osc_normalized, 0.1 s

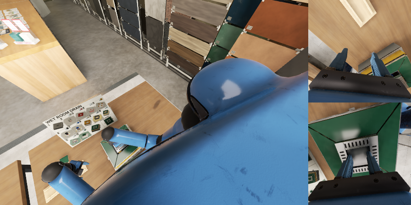R 377 36 136, 0 -1 -100, -100 3 0, 39. L 369 294 171, 0 0 -100, 64 -77 0, 66. Base. Camera 83 -45 942, 41 -36 -84, -66 -75 0

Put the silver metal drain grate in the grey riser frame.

[0.001, 0.011, -0.011, 0.003, -0.005, 0.013, 0.09, 0.000, 0.000, 0.000, 0.000, 0.000, 0.000, -0.42, 0.000, 0.000, 0.000]
